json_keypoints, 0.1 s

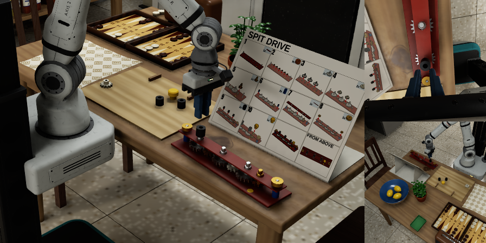R 279 -325 124, -1 0 -100, -100 7 1, 15. Base. Camera -783 -1266 920, 63 60 -50, 70 -71 3
{"arm": {"points": [280.0, -324.9, 243.8, 296.8, -325.8, 123.7, 261.7, -323.3, 124.0]}, "base": [0.0, 0.0, 0.000]}

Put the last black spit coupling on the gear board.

{"arm": {"points": [280.0, -324.8, 243.7, 308.8, -326.7, 123.5, 249.7, -322.4, 123.9]}, "base": [-0.1, 0.0, 0.000]}
